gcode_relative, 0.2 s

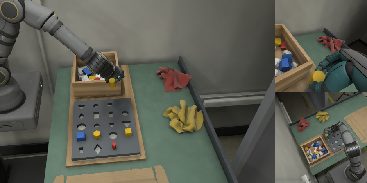R 489 27 157, -19 32 -93, 91 40 -5, 22, tips 13 21 104, 18 54 105, 4 57 105. Base. Camera 421 -851 897, 15 72 -67, 99 -16 5

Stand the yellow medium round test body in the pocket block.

G91 G1 X19.3 Y-26.4 Z-14.4 A-1.5 B1.5 C-6.9 S7.3
